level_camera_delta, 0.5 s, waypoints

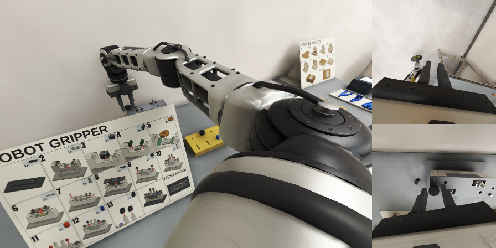R -255 369 537, 0 100 0, 75 0 66, 34. L -565 270 -299, 0 100 0, -52 1 85, 18. Base. Head -55 41. Camera 503, 0 66 75, 100 0 0

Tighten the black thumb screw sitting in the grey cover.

R500500500500510500466 B500500500
